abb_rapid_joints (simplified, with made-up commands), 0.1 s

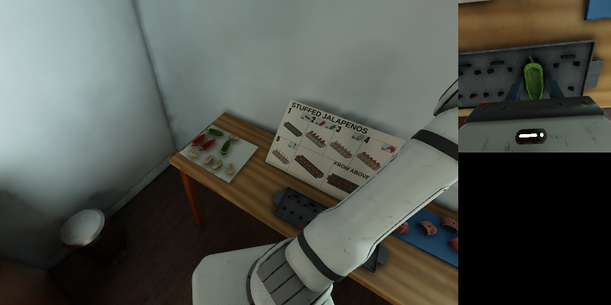R joints 67 33 138 -1 9 -23, 192 -318 843, 0 0 -100, -69 -72 0, 47. Torso joints 539. Base. Head -9 48. Camera 1 137 1568, 65 -11 -75, -16 -99 0
MoveAbsJ [67.3,32.8,138.0,-0.9,9.3,-22.5], v10, fine, tool0;
g_MoveTo 47.0;
Set_torso [539.4];
Set_base [0.0,0.0,0.0];
Set_head [-9.2,48.5];

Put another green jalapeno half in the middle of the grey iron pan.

MoveAbsJ [67.1,30.2,138.4,-0.7,11.5,-22.4], v150, fine, tool0;
Set_base [-0.1,0.0,0.0];
